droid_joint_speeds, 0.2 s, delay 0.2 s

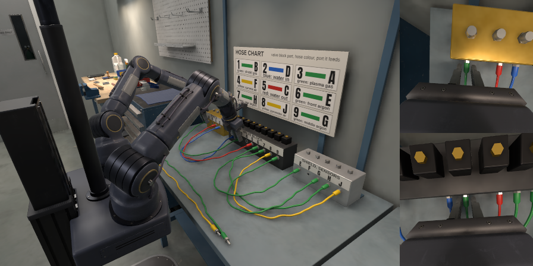R joints -27 70 6 56 -42 52 50, 637 84 59, 34 0 -94, 1 -100 0, 22. L joints 27 47 14 70 -33 41 -2, 634 396 59, 34 0 -94, 0 -100 0, 22. Torso joints 529. Base. Camera -25 -769 575, 43 81 -41, 87 -49 -7

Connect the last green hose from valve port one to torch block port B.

[-0.20, -0.51, -0.21, 0.57, 0.07, 0.10, 0.70, 0.80, -0.24, -0.45, -0.29, 0.47, -0.02, -0.06, 0.75, 0.80, 0.000, 0.000, 0.000, 0.00]
